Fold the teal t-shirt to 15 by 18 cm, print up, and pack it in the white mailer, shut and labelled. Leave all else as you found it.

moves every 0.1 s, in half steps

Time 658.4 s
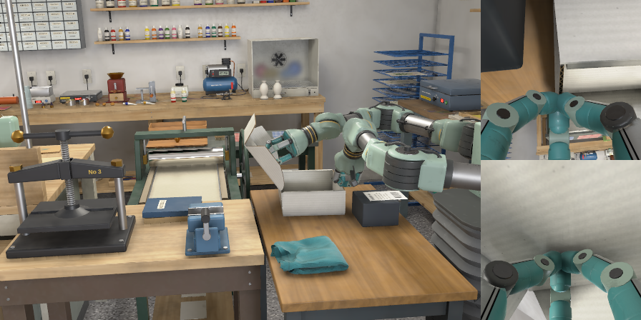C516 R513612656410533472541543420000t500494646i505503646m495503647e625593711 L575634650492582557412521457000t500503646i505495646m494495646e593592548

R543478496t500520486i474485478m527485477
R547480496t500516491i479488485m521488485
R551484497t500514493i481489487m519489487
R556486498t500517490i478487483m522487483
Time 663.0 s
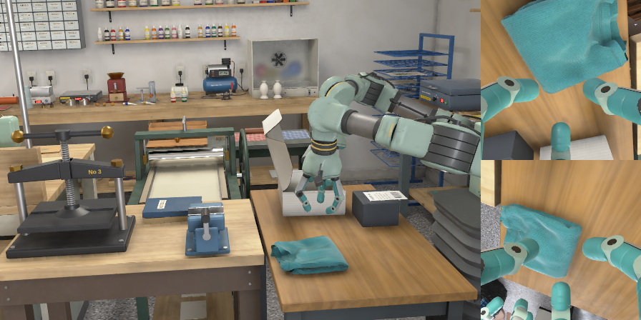C516 R549613592483596479598514484043t500470647i526515647m474515647e596561665 L543616556497598519404503472043t500530647i525485646m474485646e600567501

R454518445509490487500 L473510458493508498500
R457520454507490488500 L476512463494506500500
R457522461505492490500 L481512466494506500500
R458526465505494490500 L487512471
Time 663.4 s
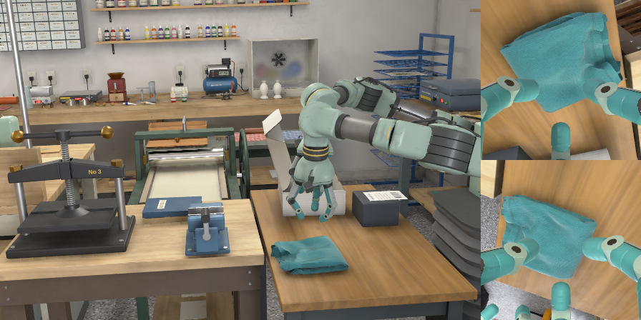C516 R542617583492598482599506490043t500470647i526515647m474515647e591563649 L538619548499599516403503476043t500530647i525485646m474485646e599568502

R459528468505494490500 L491512476496504499500
R462528472503494491500 L494516481
R465526475502494491500 L498520486
R474520483502496493500 L501520489498500501500
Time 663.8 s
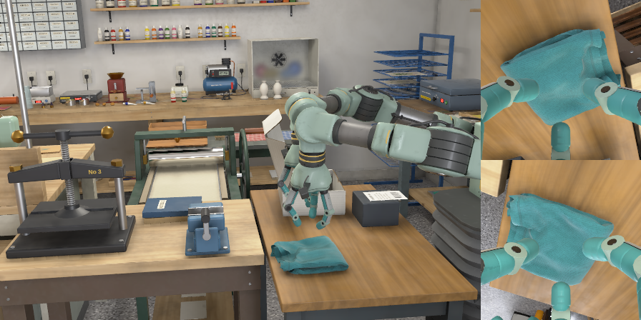C516 R534622578499599485600500494043t500470647i526515647m474515647e588568635 L536622545500599514402503478043t500530647i525485646m474485646e599569502

R484514488 L502518493
R492506494 L503510495
R499502498
hold
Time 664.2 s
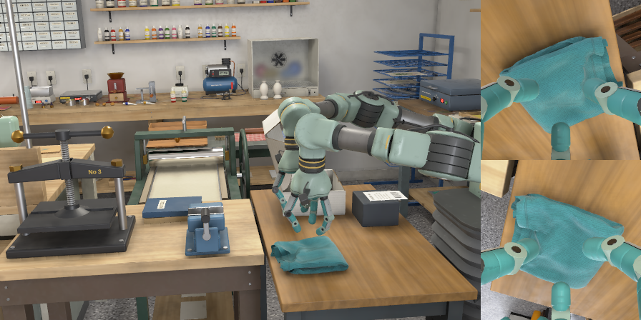C516 R532624576501599486600498495043t500470647i526515647m474515647e587570629 L536625543499599513402502478043t500530647i525485646m474485646e598571501

hold
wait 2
R505500503 L505498503
R506500505
hold
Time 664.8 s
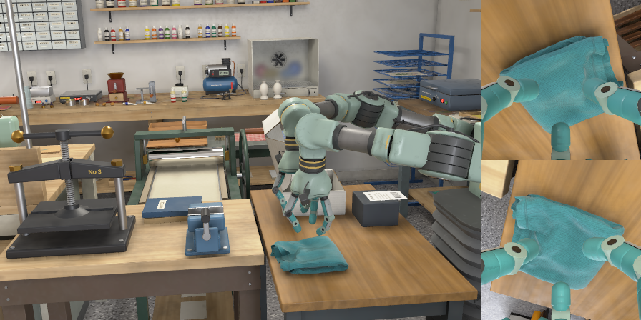C516 R532624577501599486600498495043t500470647i526515647m474515647e587570629 L536625544499599513402502478043t500530647i525485646m474485646e598571501

hold
hold
hold
B506500503
B514500506
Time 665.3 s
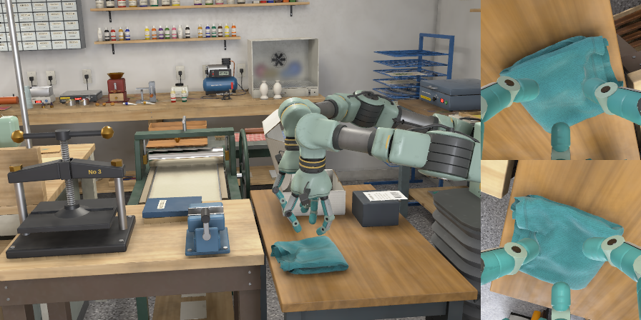C516 R532624576501599485600498495043t500470647i526515647m474515647e586570629 L536624543499599513402502478043t500530647i525485646m474485646e598571501

B518500508
B513500505
hold
hold
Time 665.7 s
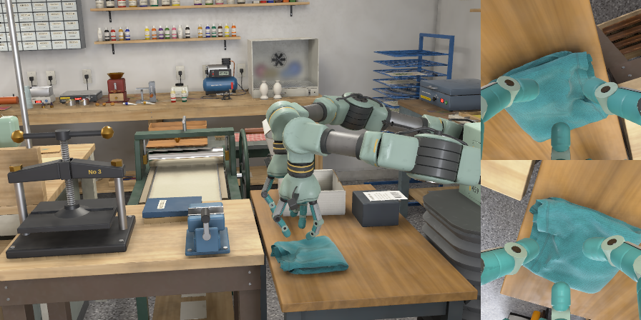C516 R524626573502599486600497497043t500470647i526515647m474515647e580570627 L529626540500599513403503476043t500530647i525485646m474485646e594571499

hold
hold
R499504502
hold
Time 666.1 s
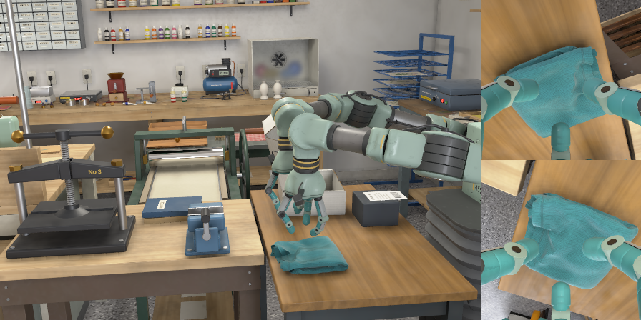C516 R527624574501599486600499497043t500470647i526515647m474515647e580570628 L532624541499599513403502476043t500530647i525485646m474485646e594571499

hold
L505496503
hold
hold
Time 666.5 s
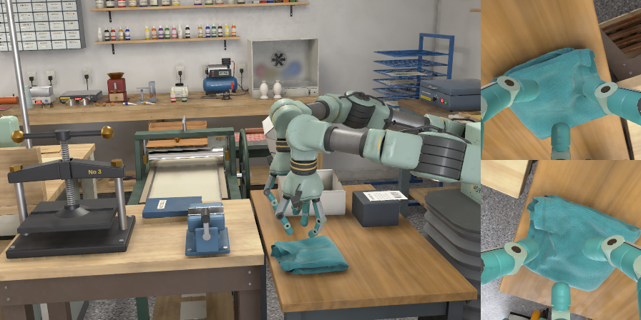C516 R526624574501599486600498497043t500470647i526515647m474515647e580570628 L531625541499599513403502476043t500530647i525485646m474485646e594571499

hold
hold
R499508502500504500500 L498506501500498500500
R493516506499508498500 L492516502502494499500
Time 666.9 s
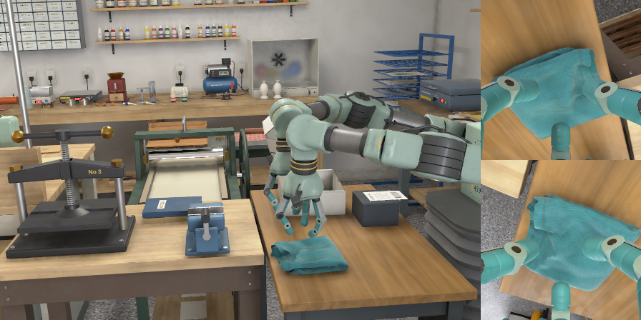C516 R526625574501599486600498496043t500470647i526515647m474515647e580570628 L531625541499599513403502476043t500530647i525485646m474485646e594571499

R486532510499516496500 L484530503501490498500
R479542513499518496500 L478542504503486497500
R479550513501518496500 L480550504501486498500
R484550509501514498500 L484548503501488498500
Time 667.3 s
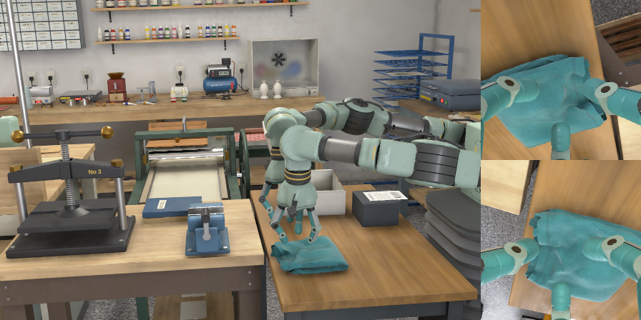C516 R522631576502599485599496487043t500470647i526515647m474515647e579575626 L527631541500599515405504470043t500530647i525485646m474485646e592576502

R493544504499510498500 L492544502
R501538502 L498538501
R503536503500502500500 L502536501
R505536503 L504534501
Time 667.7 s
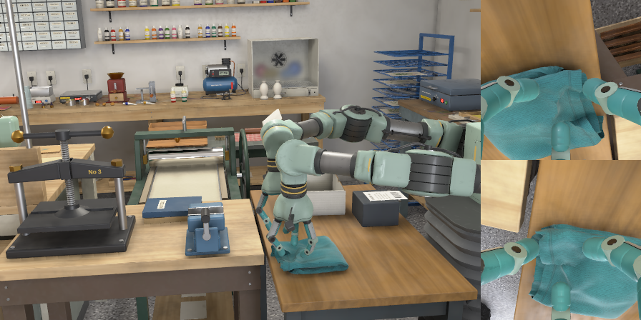C516 R521639576503599485598495482043t500470647i526515647m474515647e578580626 L526639541500599515406505467043t500530647i525485646m474485646e590581503

R505534503 L504534501
R504530501 L504530499
R504522501 L504522501
R504514501 L504514501
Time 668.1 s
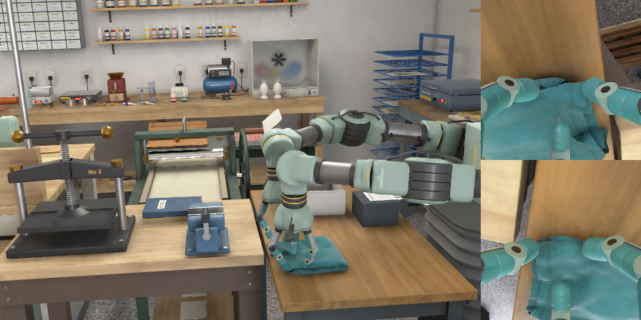C516 R521645576503599485598495482043t500470647i526515647m474515647e577583626 L526645541500599515406505467043t500530647i525485646m474485646e590584502

L504506501
hold
hold
hold
R505502503 L504502501
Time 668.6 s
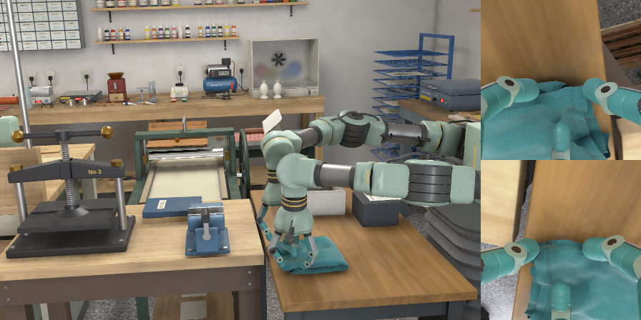C516 R521646576503599485598495482043t500470647i526515647m474515647e577584627 L526646541500599515406505467043t500530647i525485646m474485646e590585502

R507508502 L504506501
R507514502 L504514501
R506518500 L504518501
R504518501 L504518501
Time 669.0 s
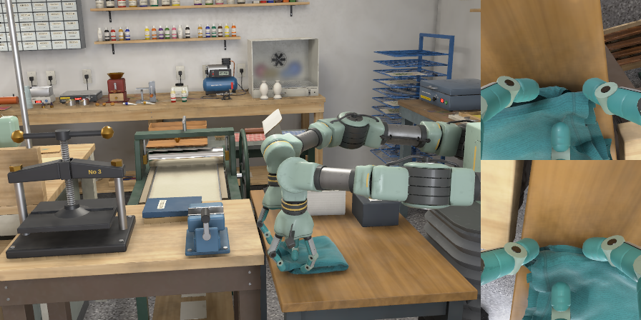C516 R521649576503599485598495482043t500470647i526515647m474515647e577585627 L526649541500599515406505467043t500530647i525485646m474485646e590586501

R504514501499500502500 L504514501501500502500
hold
R505502503
hold
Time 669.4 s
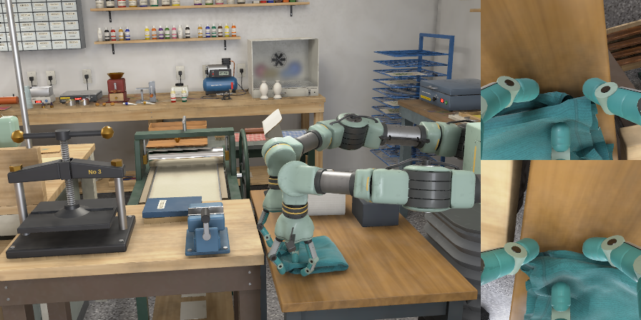C516 R521650576502599485598496482043t500470647i526515647m474515647e577586628 L526650541499599515406504467043t500530647i525485646m474485646e590587500

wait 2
R504498501 L502498501
R504502501 L502500501
R504504501 L502502501
R504506499 L504502501
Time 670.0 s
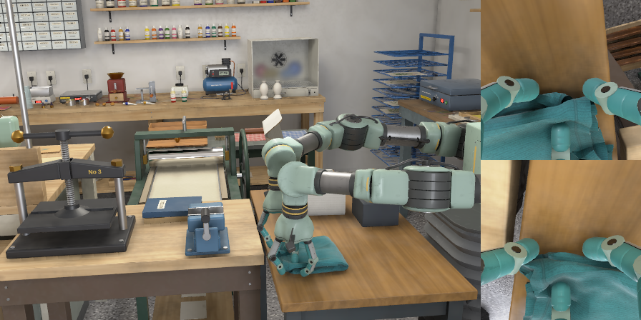C516 R521651576502599485598496482043t500470647i526515647m474515647e577587629 L526651541499599515406504467043t500530647i525485646m474485646e590587501

R504506499 L504502501
R504506499
R504506501 L504500501
R506506498 L503500503
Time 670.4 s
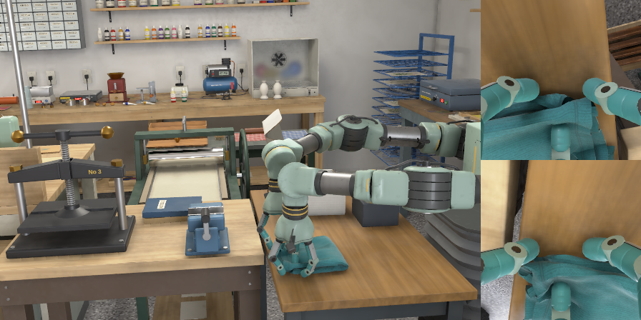C516 R521652576502599485598496482043t500470647i526515646m475515646e576588628 L526651542499599515406504467043t500530647i525485646m474485646e590588501

Rt500502499i496498499m503498499 L503502503t500497499i498502499m502502499
Rt500509497i489494496m511494496 L503502503t500490497i489507496m511507496
Rt500515495i481490492m519489492 L503502503t500497499i497502499m503502499
Rt500515494i482490491m519489491 L502502501t500491497i489507496m512507496
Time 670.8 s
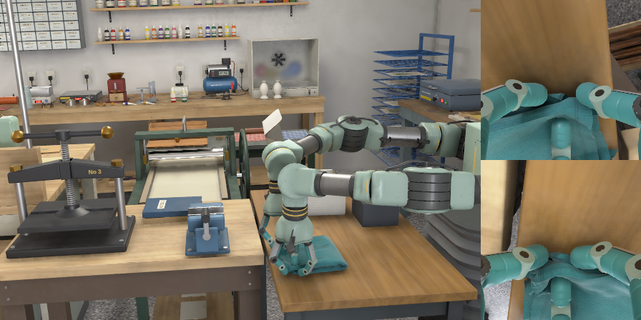C516 R522653575502599485598495483015t500482643i512507641m487507642e576588628 L526652542499599515406504467030t500524645i519489644m480489644e590588501

Rt500508498i491495497m510494496 Lt500504502i505497503m495497503
R505500503t500501501i499500501m501500501 L504500501m494496503
R504502501t500497503i502502503m498502503 L504500501m491494504
Ri503502503m497502503 L505502503m494496502
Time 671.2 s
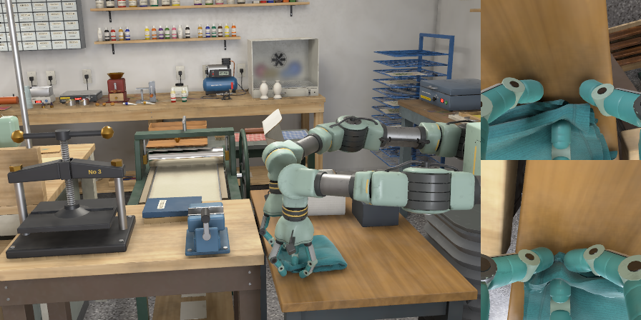C516 R521653575502599485598496482012t500483644i511506642m489506642e576588628 L526652542499599515406504467038t500527647i522487646m476486647e590588501

Rt500497502i503502503m496503503
R504504499i503502502m496503503 L502504501m497497501
Rm495503503 L502504501
Rt500498501i502502501m495503503 Li502498501m498498501
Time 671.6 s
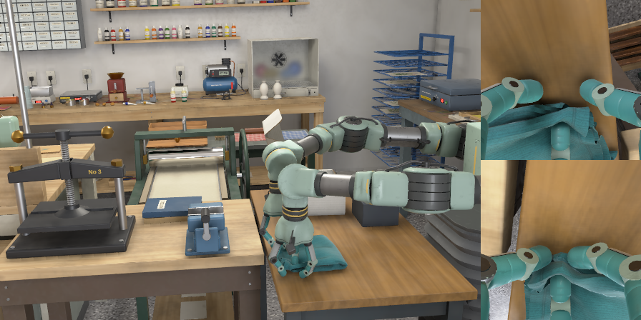C516 R521653575501599485598496482015t500482645i514508644m488506642e576588628 L526652542499599515406504467039t500527647i523487646m474485647e589589501

R504506501i503502502
Rm495503504 Li503498501m499500500
Rt500497502 L505506503t500498499i498501499m504502498
R504506499t500495502i505503502m493504504 Lt500493497i492505497m510506496
Rt500494501i507504502m491506503 L503504503t500488495i485508494m516510493
R504506499t500493501i508505502m490506503 Lt500484493i480511490m521512489
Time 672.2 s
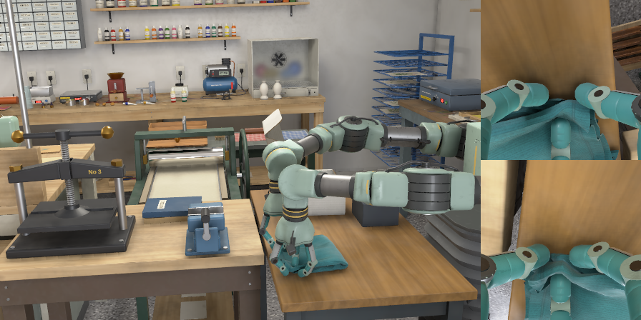C516 R521653575501599484598496482020t500480646i515509645m486508644e576588628 L526653542499599515406505467023t500520644i515491643m483490644e589589501

Rt500494501i508505502m490506503 Lt500505503i507496503m495497503
R506506500t500495501i508505502m491505503 L502502501i515491507m487492507
R506506500t500498501i503502502m496502502 Lt500509505i515490508m486492508
Rt500505498i494497498m506497498 L505504503t500504502i507495503m490494505
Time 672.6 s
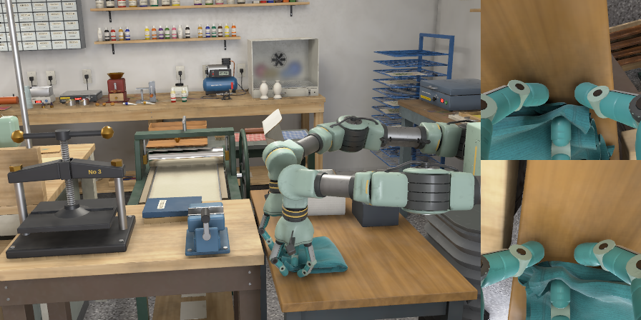C516 R522653575501599485598496482031t500475646i519511645m479511645e576588628 L526653542499599515406504467029t500523646i518490645m480489646e589589501

R504506501t500513495i485491493m516491493 Li506496503
Rt500519491i477487487m523487487
R502502501t500520490i477487484m525486484 L504506501t500496499i498501500m504502499
R504502501t500512494i484492490m517491490 L505504503t500489496i489506495m515508494
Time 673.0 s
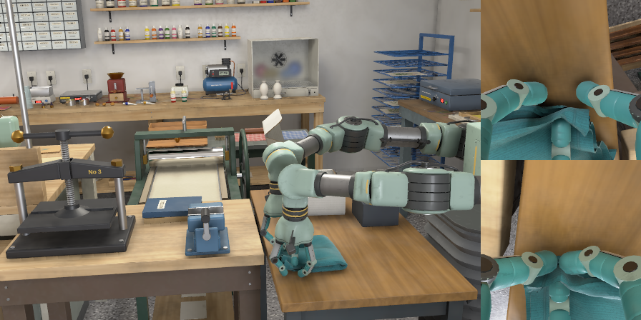C516 R522653575502599485598496483004t500488641i508503640m490504640e576588628 L526652543499599515406504467031t500523647i519489646m478488647e589589501

R504502499t500507498i489496495m512495495 Lt500483493i481511490m523513488
Rt500503500i494498498m507497498 Lt500486493i482510490m520511489
R502498501t500500501i497500500m504499500 L502498501t500509504i510494506m491494505
Rt500501500i496500499m505499499 Lt500513506i514491508m487491507
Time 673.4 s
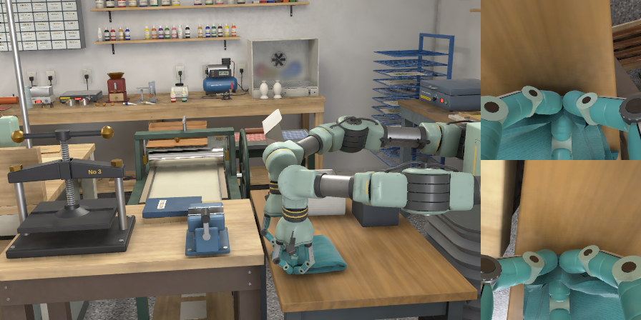C516 R522653575502599485598496482005t500488643i508503642m490504642e576588628 L526653543499599515406505467006t500512643i509496642m490495642e589589501

Rt500502500i495499499 Lt500513505i515490507m486491507
Rt500503499m506498498 Lt500504501m489493504
L504502501i507495502m492495503
Rt500503499 Lt500498500m494496502
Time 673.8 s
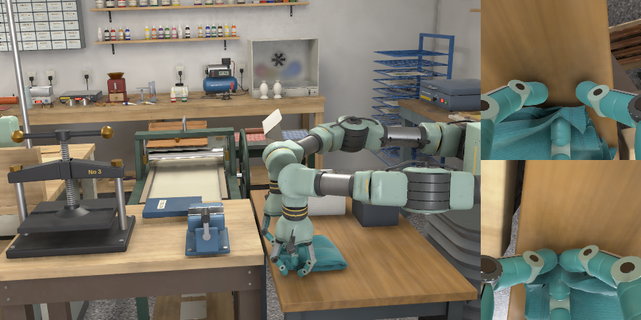C516 R522653575502599485598496482005t500488644i509503643m490504643e576588628 L526652543499599515406504467031t500523647i519489647m478487648e589589501

Rt500501500i498501500m503500500 Lt500498500m497498501
Rt500500501i499501501m501501501
Rt500499501i499502501 Lm499499500
Ri500502501m499501502 Lm501500500
Rt500499501i501502501m499502502 Li504498502
Rt500499501m498502502 Lm502501500
Rt500501500i498500500m501500501 Li504498501m502501499
Ri498500500m500501501 L504504501m502501499
Rt500506498i493497497m505498498 L505504503t500497499i499501499m504502498
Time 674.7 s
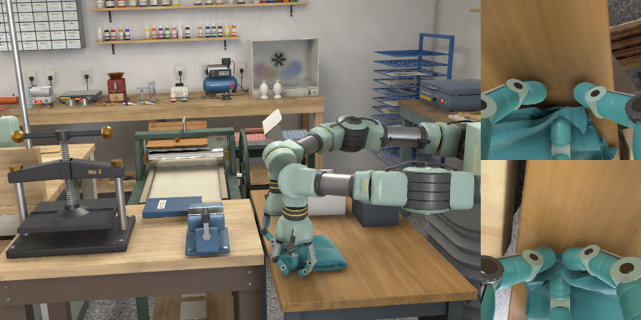C516 R522653575501599485598496482007t500486646i510504645m490505644e576588628 L526652543499599515406504467029t500521647i520489646m479488647e589589501

R506506498t500511495i486494492m512494493 L504504505t500492496i490506496m511506495
Rt500517490i479489485m520489486 Lt500486494i482510492m518510491
R504504501t500521487i474487479m525486481 L504502505t500481490i475514485m524514485
L504498505t500485492i480511487m519511488
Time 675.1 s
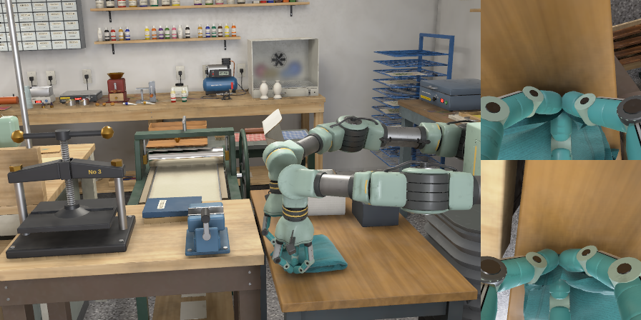C516 R522653575502599485598496482003t500489644i508502644m491504643e576588628 L526653544499599515406504467001t500509642i507497641m492496641e589589502

R504504501 L504498507t500485491i481510486m520511486
L503500510
L503502510t500485491i481509486m520511486
L504502507
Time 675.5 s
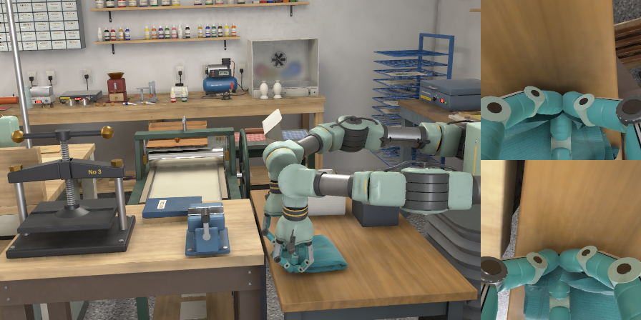C516 R522653575501599485598496482003t500489645i508502644m491504643e576588628 L526653545499599515406504467001t500509642i507498641m492496641e589589502

Lt500484491
L502502501
R504506501 L502502501m521512485
L502504501i480510485
Lt500484490
hold
hold
L502504501
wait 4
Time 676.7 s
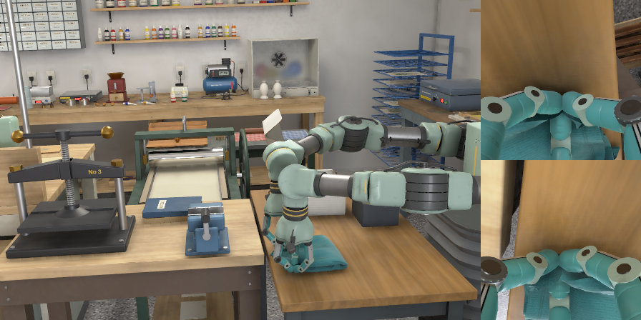C516 R522653575501599484598496482003t500489645i507502644m491503643e576588628 L526653545499599515406504467000t500508643i507498641m492495642e589589503

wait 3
R504502499 L504502501
R504498499 L504498501
R504494501i475488480 L504492501
R504488501 L504486501
R507482502 L507478502
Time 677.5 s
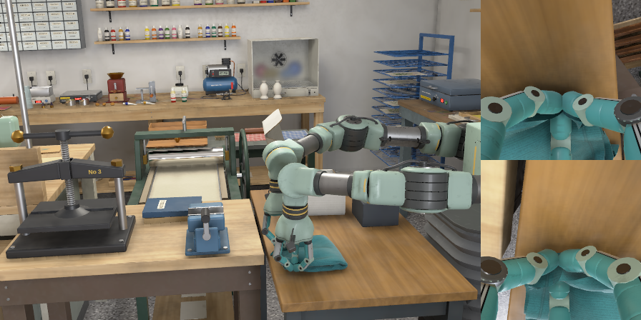C516 R522652575502599485598496482002t500490644i507502643m491503643e576588628 L526652545499599515406504467000t500508643i507498641m492495642e589589503

R509474502 L509470502
R511466501t500515492i481491487m520490488 L511464501m522513484
R511460501t500509495i488495493m513494494 L511460501
R511460501t500507496i490497494m511496495 L509460502t500483490i479510485
